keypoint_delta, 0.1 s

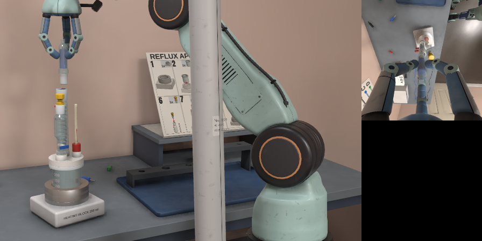R -283 112 1260, 0 100 1, 1 1 -100, 16, tips 0 -16 146, 14 8 145, -14 8 145. Base. Camera 1403, 1 21 98, 100 -3 0

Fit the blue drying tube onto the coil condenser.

R496503495500500485499500515t500511495i486493493m515492492 B500500500
